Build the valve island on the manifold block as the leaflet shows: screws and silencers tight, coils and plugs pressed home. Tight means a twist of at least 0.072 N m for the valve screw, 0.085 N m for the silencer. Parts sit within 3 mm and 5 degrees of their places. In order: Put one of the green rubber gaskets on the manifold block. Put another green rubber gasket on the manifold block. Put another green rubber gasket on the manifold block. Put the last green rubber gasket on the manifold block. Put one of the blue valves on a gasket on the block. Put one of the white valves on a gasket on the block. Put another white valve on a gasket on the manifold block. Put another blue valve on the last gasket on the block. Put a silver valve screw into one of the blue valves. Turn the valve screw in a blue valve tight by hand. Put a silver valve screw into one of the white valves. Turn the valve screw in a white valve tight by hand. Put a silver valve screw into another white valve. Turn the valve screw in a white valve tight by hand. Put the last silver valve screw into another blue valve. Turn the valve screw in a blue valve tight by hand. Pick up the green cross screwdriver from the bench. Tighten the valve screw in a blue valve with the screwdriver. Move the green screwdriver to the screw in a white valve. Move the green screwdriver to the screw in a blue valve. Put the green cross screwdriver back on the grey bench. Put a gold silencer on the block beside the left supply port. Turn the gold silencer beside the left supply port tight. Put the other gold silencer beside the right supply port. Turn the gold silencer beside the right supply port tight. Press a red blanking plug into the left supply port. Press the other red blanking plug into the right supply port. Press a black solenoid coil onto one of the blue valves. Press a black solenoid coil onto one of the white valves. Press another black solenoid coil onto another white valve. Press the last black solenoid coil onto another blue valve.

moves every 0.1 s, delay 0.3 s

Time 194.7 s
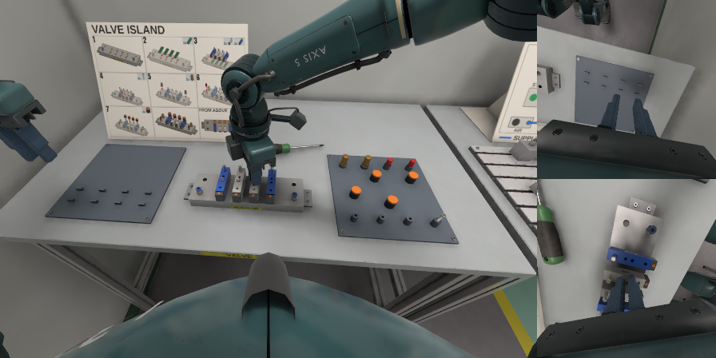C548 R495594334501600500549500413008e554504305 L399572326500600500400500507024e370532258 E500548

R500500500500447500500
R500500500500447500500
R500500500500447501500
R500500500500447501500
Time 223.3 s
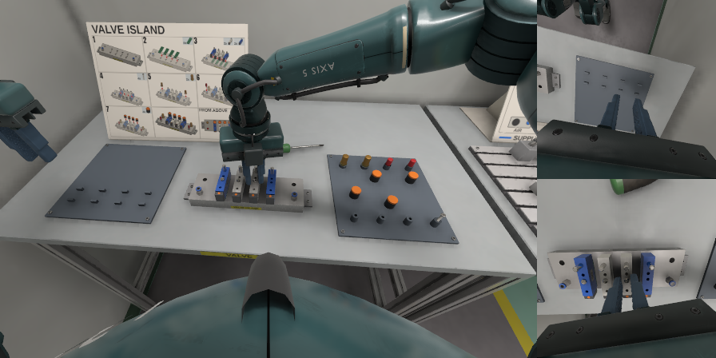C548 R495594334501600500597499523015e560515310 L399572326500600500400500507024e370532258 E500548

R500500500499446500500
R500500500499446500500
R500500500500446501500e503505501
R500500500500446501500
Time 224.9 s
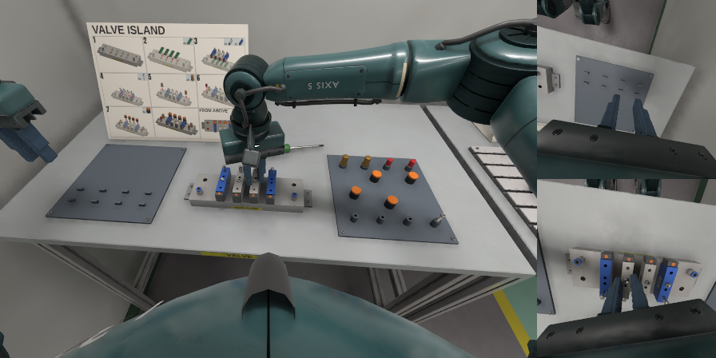C548 R495594334500600500407500463015e565528312 L399573326500600500400500507024e370532258 E500548

hold
R500500500500500500485
hold
hold
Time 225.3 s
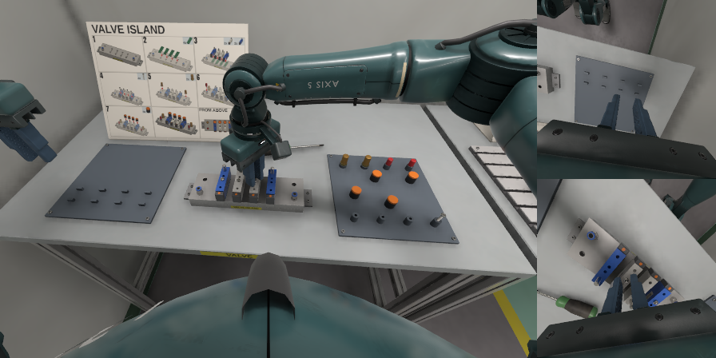C548 R495594334501600500435501424015e565527312 L399572326500600500400500507024e370532258 E500548

hold
R500501500500504500500
R500501500500522500500
R500501500500542499500
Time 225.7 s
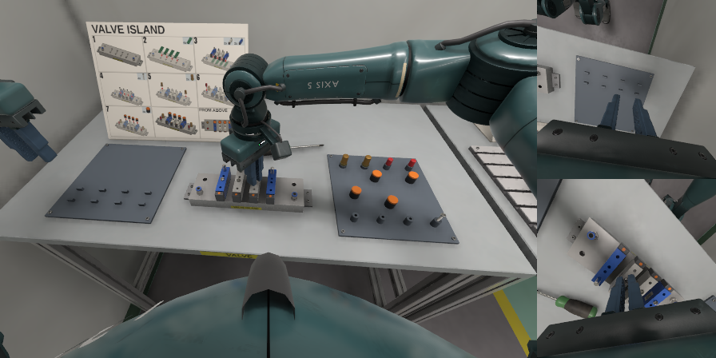C548 R495594334500600500435501424008e565528312 L399572326500600500400500507024e370532258 E500548

R500501500500551499500
R500501500500553500500
R500501500500554500500
R500501500500553500500
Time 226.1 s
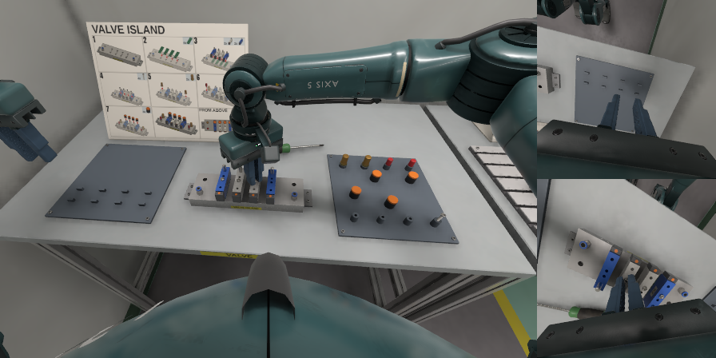C548 R495594334501600500414501449008e564527312 L399572327500600500400500507024e370532258 E500548

R500501500500553500500
R500501500500553499500e497492499
R500501500500553499500
R500501500500553500500
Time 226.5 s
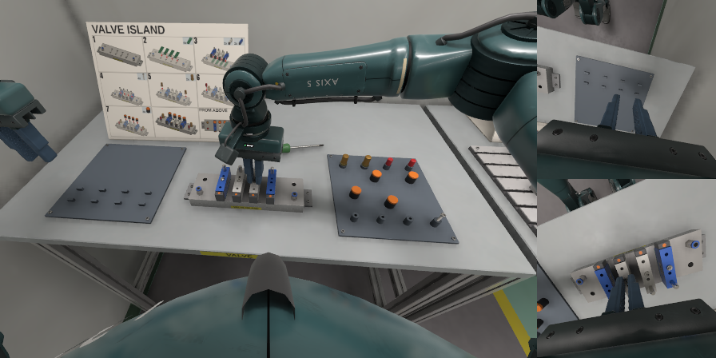C548 R495594334500600500404500527008e564526312 L399572327500600500400500507024e370532258 E500548

R500500500500553500500
R500500500500553499500
R500500500500554499500
R499500500501554499500e496491498
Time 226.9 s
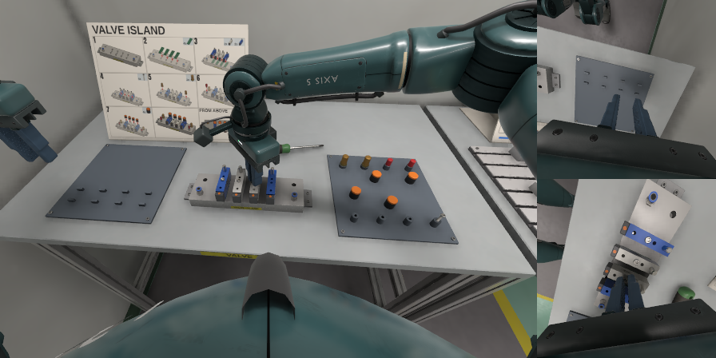C548 R495594334500600500453500588008e564523312 L399573327500600500400500507024e370532258 E500548

R500500500501553500500
R500501500500552500500
R500500500500553500500e495491498
R500501500500553499500
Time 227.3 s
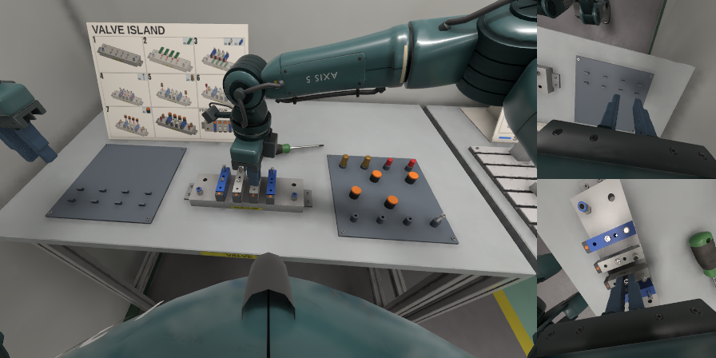C548 R495594334501600500532500595008e562520311 L399573326500600500400500507024e370532258 E500548

R500501500500553499500
R500501500500553499500
R500501500501553499500e493488496
R500501500501553499500
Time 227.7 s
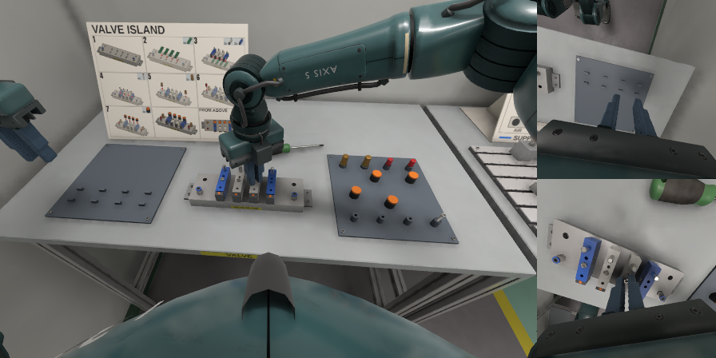C548 R495594334500600500590500543008e561516310 L399572326500600500400500507024e370532258 E500548

R500501500500553500500
R500501500500553500500
R500501500500552499500
R500501500500552499500
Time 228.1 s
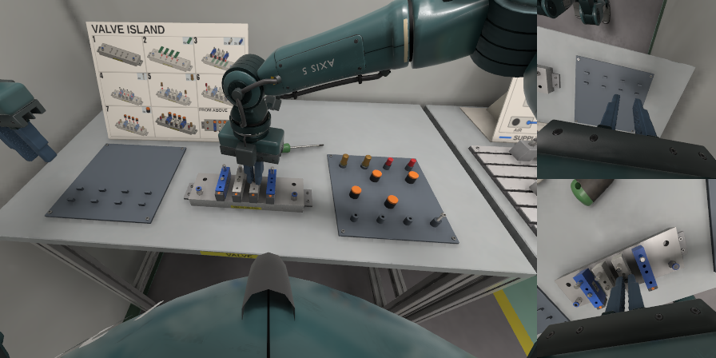C548 R495594334501600501594500465007e559511309 L399572327500600500400500507024e370532258 E500548

R500501500500553500500
R500501500500550500500
R500501500500531500500
R501501500500511500500
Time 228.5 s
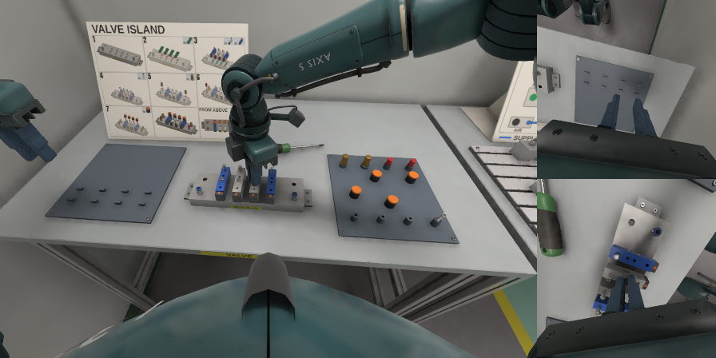C548 R495594334501600500540500409007e556507307 L399572327500600500400500507024e370532258 E500548

hold
hold
R500501500500499499510
R500501500500499499508
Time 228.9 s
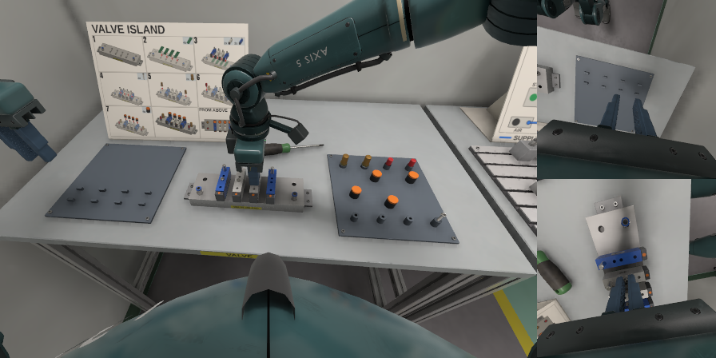C548 R495594334500600500493500400007e554504305 L399572327500600500400500507024e370532258 E500548

R500500501
hold
R500498500
R500491500
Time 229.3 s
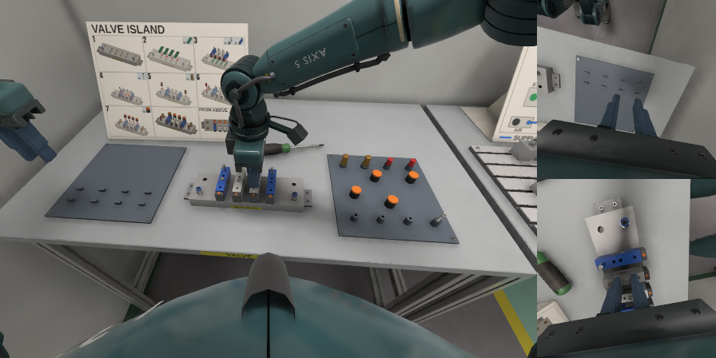C548 R495594334501600500493500400016e553504305 L399572326500600500400500507024e370532258 E500548

R501484500500498500504
R504484499500487500500
R508488498500476501500
R521491496500467501500
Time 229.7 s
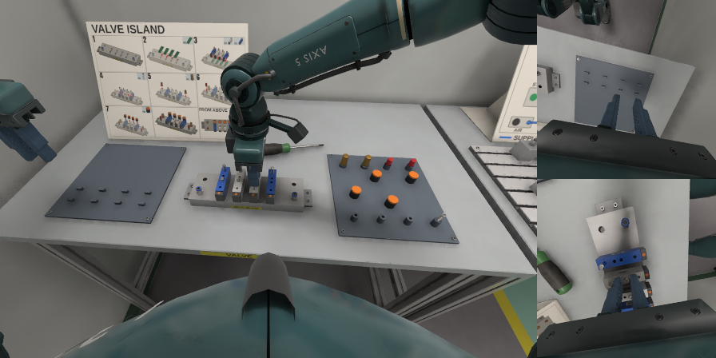C548 R495592334501600500493500400015e554503305 L399572326500600500400500507024e370532258 E500548

R534493493500463500500e536495496
R543496492500465500500e542495493
R547498491500468500500
R549499490499470500500
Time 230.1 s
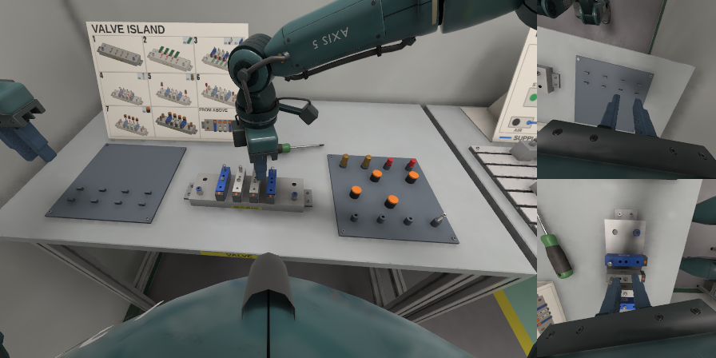C548 R500587333500600501526501403019e561502304 L399572326500600500400500507024e370532258 E500548

R550499489499470500500
R550499489500467499500
R550500490500463499500
R550500490500460500500
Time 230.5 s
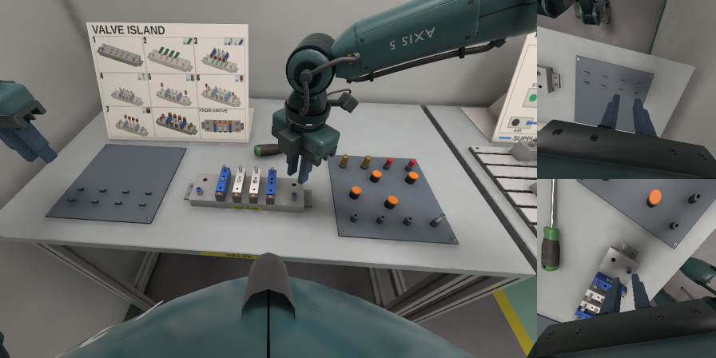C548 R519586329500600500569501428019e582501300 L399573326500600500400500507024e370532258 E500548

R550500490499459500500
R550500489499460499500
R550500489500461499500e541524466
R550500490500464500500
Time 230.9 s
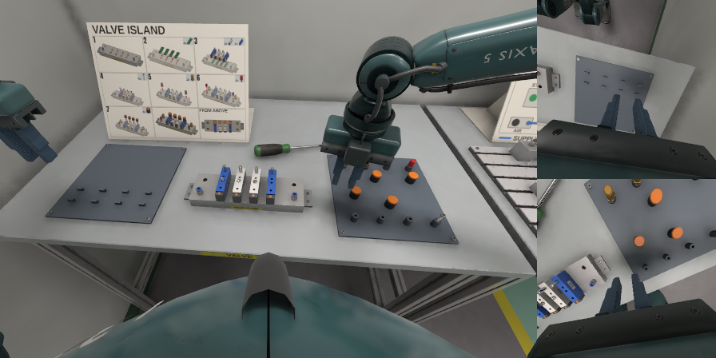C548 R541586324499600501597501474019e603506290 L399573326500600500400500507024e370532258 E500548

R550501490500466500500
R549504490500465499500
R548507490500463499500e523529462
R542511492499460499500
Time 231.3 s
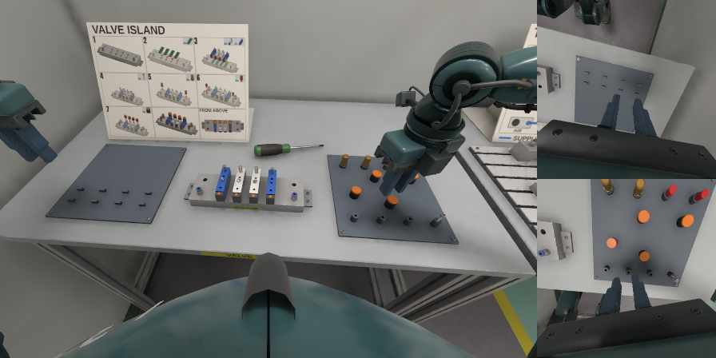C548 R563586319500600500595500531019e622515275 L399573326500600500400500507024e370532258 E500548

R533514494500459499500
R521515496500462500500
R510515498500469500500
R504509500500482499500
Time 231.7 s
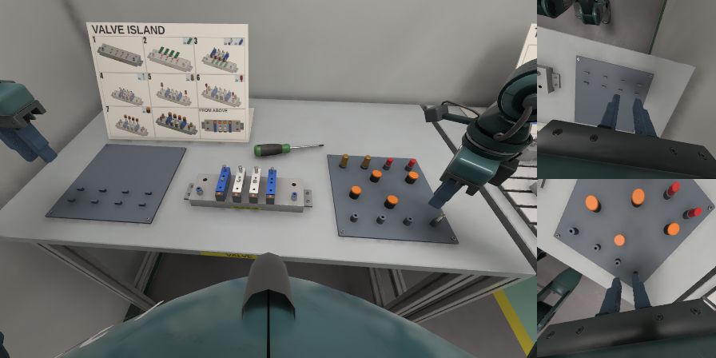C548 R583589315500600500564500577019e632527259 L399572326500600500400500507024e370532258 E500548

R501503500
R499500500500499500500
hold
R500500500
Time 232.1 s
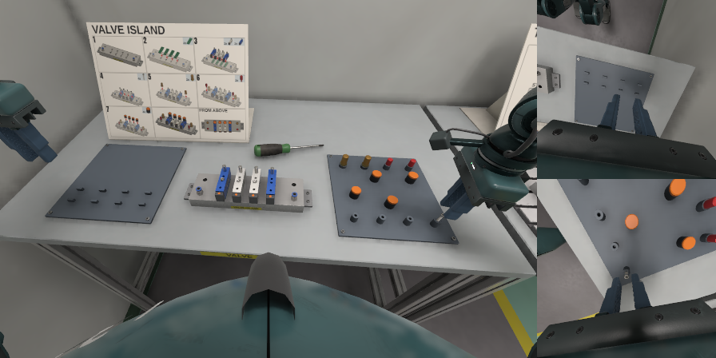C548 R590595314501600500524500597019e634531254 L399572326500600500400500507024e370532258 E500548

R500501500
R500505500
R500509500500501501500
R500510500
R500508499
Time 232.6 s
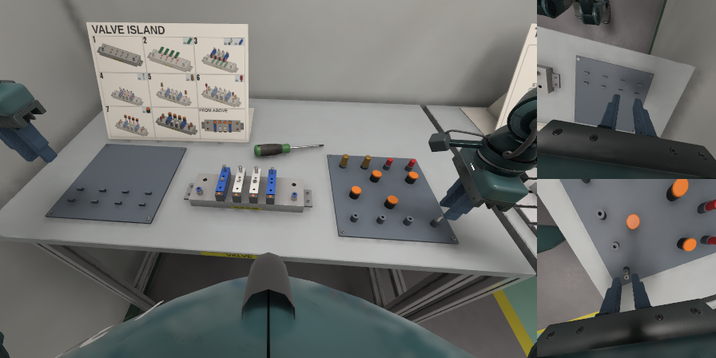C548 R590595314501600500523500597019e634531254 L399572326500600500400500507024e370532258 E500548

R499504500
hold
hold
R501500500500500500481
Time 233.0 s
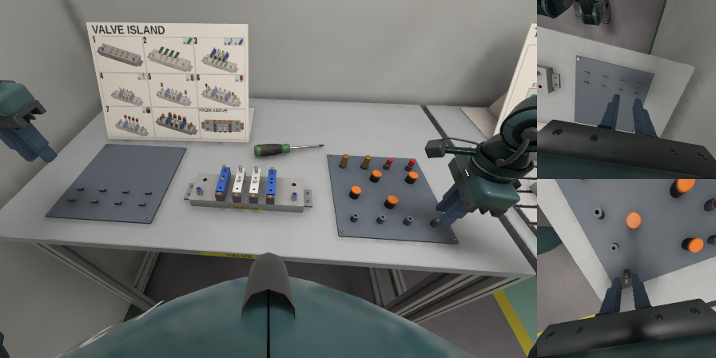C548 R589599313500600500524500597019e634532255 L399572326500600500400500507024e370532258 E500548

hold
hold
hold
hold
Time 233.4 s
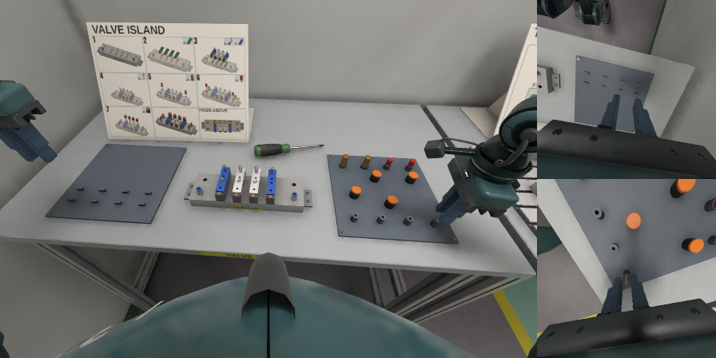C548 R589599314500600500524500597011e634532255 L399572326500600500400500507024e370532258 E500548

hold
R500490500
R499479500500499500500
R493469501500496500500
R486465503500493500500
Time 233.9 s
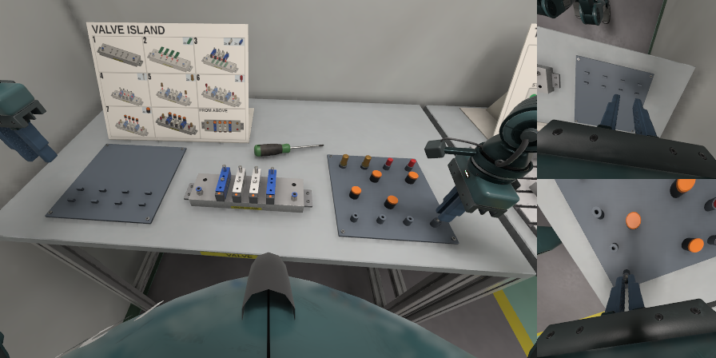C548 R590598314500600500524500597008e634532255 L399572326500600500400500507024e370532258 E500548

R473468506500492500500
R461476509499492500500
R454485511499492499500
R452493511500493500500
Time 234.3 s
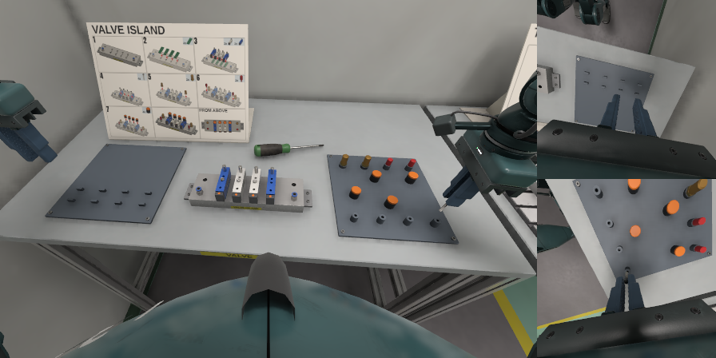C548 R585585315500600501517499599008e633529256 L399572327500600500400500507024e370532258 E500548

R451497511500494501500e474481538
R451499511500494501500e470481537
R450500511501493500500
R450501511501493500500
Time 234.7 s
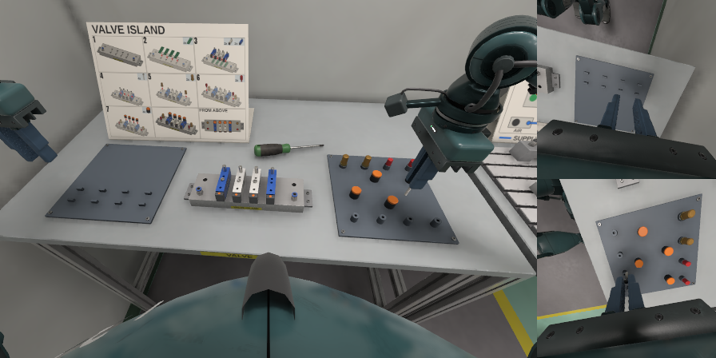C548 R565579319501600500506500600008e625520272 L399573326500600500400500507024e370532258 E500548

R450500511500493501500
R451500511500494501500
R451501511500494501500
R451501511500495500500e458496524
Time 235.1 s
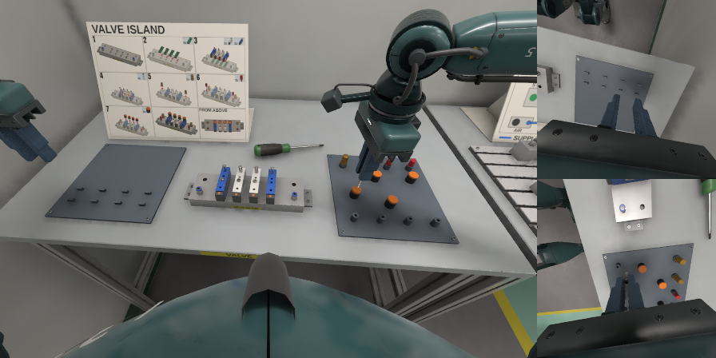C548 R543579324501600500495500600008e610514289 L399572326500600500400500507024e370532258 E500548

R451501511500495500500e455496521
R452502511501494501500
R457505510501494501500
R466507508500494500500
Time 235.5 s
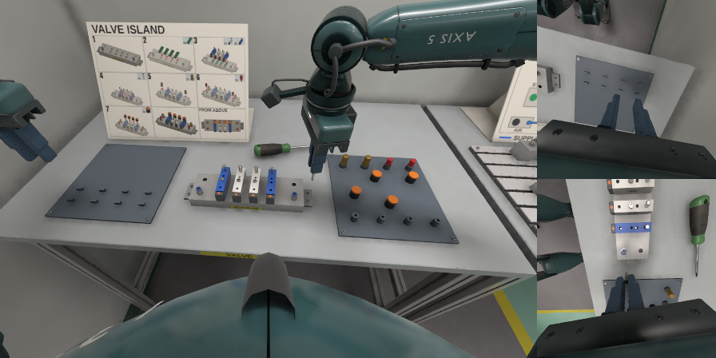C548 R522579329501600500487501599008e592512301 L399572326500600500400500507024e370532258 E500548

R479509505500495500500
R492511502501496501500
R499508500
hold
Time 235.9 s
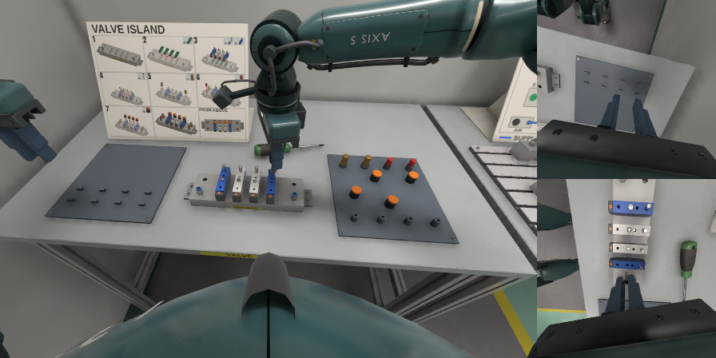C548 R505581333501600500478501598008e574513308 L399572326500600500400500507024e370532258 E500548

hold
hold
R500501500
R500503500
R500505500
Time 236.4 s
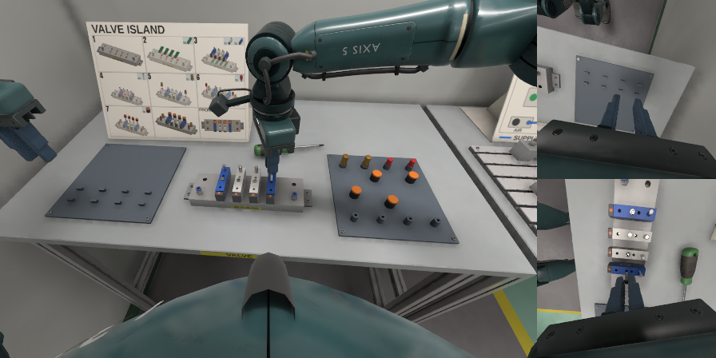C548 R504584333500600501476499597008e572515309 L399572327500600500400500507024e370532258 E500548

R500505500
R500505500
R500505500
R501505500
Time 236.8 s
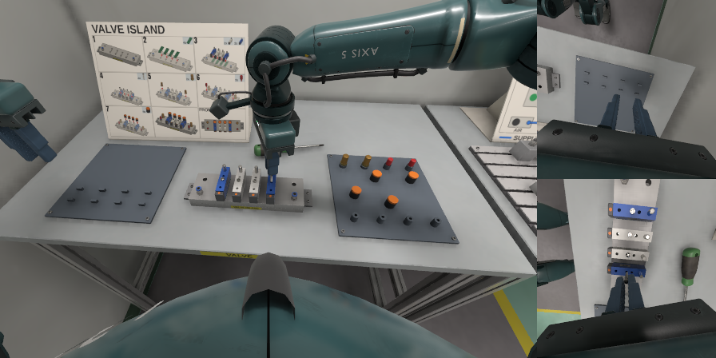C548 R504585333500600501476500597008e572516309 L399572326500600500400500507024e370532258 E500548

R501505500
R500505500
R500506500
R500506500
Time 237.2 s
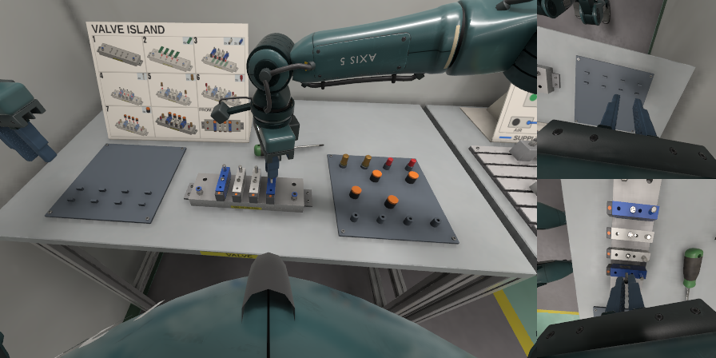C548 R504587333500600501476499597008e572517309 L399572326500600500400500507024e370532258 E500548

R500505500
R500505500
R500505500
R500505500
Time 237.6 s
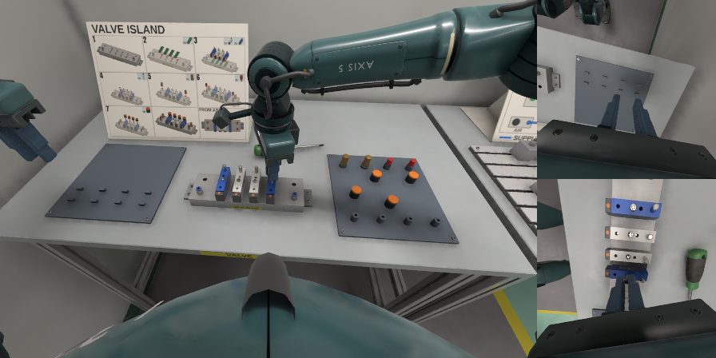C548 R504590333500600501476500597008e572518310 L399572326500600500400500507024e370532258 E500548

R500505500
R500505499
R500505500
R501504500
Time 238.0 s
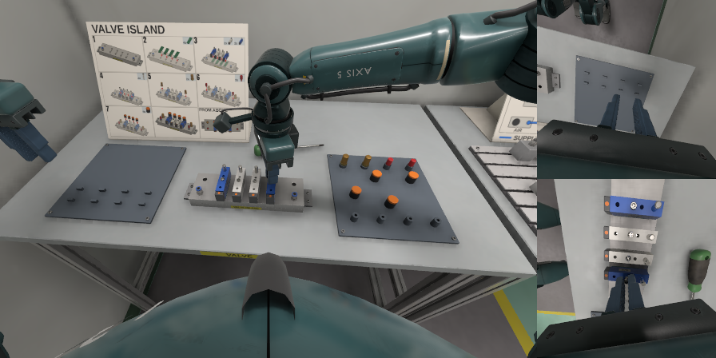C548 R504592333500600501476499597008e572519310 L399572326500600500400500507024e370532258 E500548

R501502500
R501500500
hold
hold
